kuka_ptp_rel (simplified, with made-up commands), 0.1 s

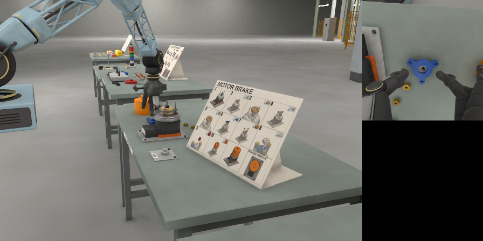R joints -16 53 20 88 -24 43 -36, 709 372 50, 0 0 -100, 12 99 0, 68, tips 0 -47 176, 30 124 157, 0 44 178, -30 124 157. Torso joints 530. Base. Camera 186 -1097 472, 40 87 -28, 91 -42 0

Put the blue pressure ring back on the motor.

PTP_REL {A1 -0.14, A2 0.43, A3 -0.19, A4 0.06, A5 -0.15, A6 -0.49, A7 0.15}
GRIP(67.4)
